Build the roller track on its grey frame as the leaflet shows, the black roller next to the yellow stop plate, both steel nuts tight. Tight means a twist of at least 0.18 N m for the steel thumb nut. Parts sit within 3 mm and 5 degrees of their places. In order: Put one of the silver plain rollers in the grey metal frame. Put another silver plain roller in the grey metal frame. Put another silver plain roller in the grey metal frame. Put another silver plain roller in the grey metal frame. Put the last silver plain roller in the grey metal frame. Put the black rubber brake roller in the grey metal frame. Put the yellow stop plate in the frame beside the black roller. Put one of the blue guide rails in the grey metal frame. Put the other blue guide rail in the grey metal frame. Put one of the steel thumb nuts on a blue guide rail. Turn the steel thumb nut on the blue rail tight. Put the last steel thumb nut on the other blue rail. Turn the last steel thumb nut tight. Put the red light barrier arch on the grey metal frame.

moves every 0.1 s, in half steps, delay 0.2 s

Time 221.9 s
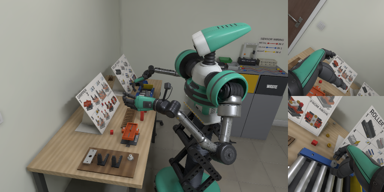C527 R493690635500600500404500527034t515522625i524571625m506571625r490540566l479539560e601650630 L492614475465510593594502535096t515512623i521394624m504394625r487393622l472396602e596666427

R501500498t500511500i500488500m500489500
Rt500505498i500500499m500500499
Rt501516494i499497497m500496496r500500498l500500498
Rt503525489i498492495m499491493r500500497
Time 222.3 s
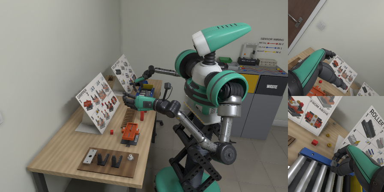C527 R493689635500600500404500527019t515529626i524562626m506563627r490540566l479539560e601650630 L492614475465510593594502535096t515512623i521394624m504394625r487393622l472396602e596666427

Rt503525490i498490496m499489495l501500497
Rt502526490i498487496m499487495r500500497
Rr500500497l501501498
Rl500500498
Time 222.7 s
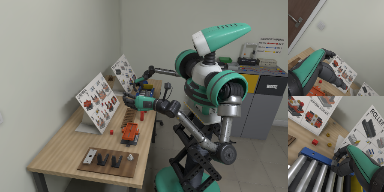C527 R493690635500600500404500527017t516532624i524563624m506564624r490540563l479539557e601650630 L492614475465510593594502535096t515512623i521394624m504394625r487393622l472396602e596666427

Ri498489496r500500497l500500498
R499498502500510500500
R499498502500530500500r500501497l500501498
R500498500500546500500
